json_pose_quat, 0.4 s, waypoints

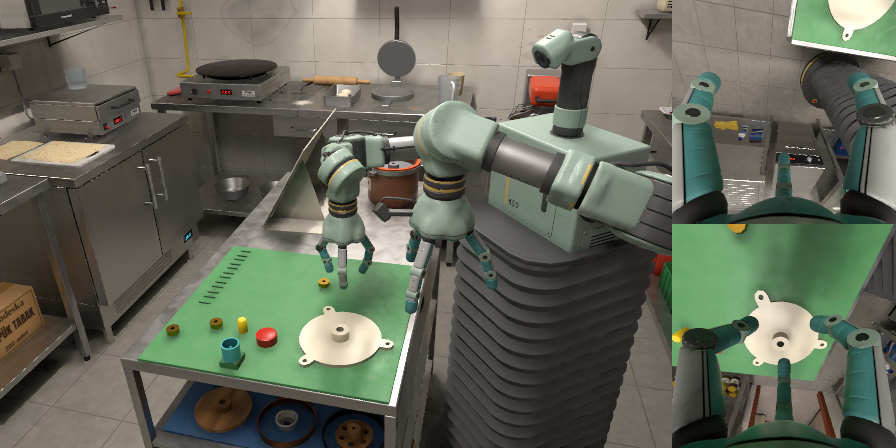R 511 -88 133, -1 -1 -100, -53 85 0, 66, tips 0 -41 146, 36 21 147, -35 20 146. L 491 237 302, 0 0 -100, 0 -100 0, 142, tips 0 82 147, 71 -41 147, -71 -41 147. Base. Camera 905 842 779, -33 -82 -46, -92 39 -3
{"right": {"position": [0.511, -0.088, 0.133], "rotation": [0.005, 0.275, -0.962, 0.002], "gripper": 0.066, "thumb": [0.000, -0.041, 0.146], "index": [0.036, 0.021, 0.147], "middle": [-0.035, 0.020, 0.146]}, "left": {"position": [0.491, 0.237, 0.302], "rotation": [0.001, 1.000, 0.000, 0.000], "gripper": 0.142, "thumb": [0.000, 0.082, 0.147], "index": [0.071, -0.041, 0.147], "middle": [-0.071, -0.041, 0.147]}, "base": [0.000, 0.000, 0.000]}

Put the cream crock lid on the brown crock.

{"right": {"position": [0.557, -0.026, 0.095], "rotation": [0.001, 0.275, -0.961, 0.003], "index": [0.036, 0.020, 0.146], "middle": [-0.036, 0.020, 0.146]}, "left": {"position": [0.491, 0.238, 0.302]}}
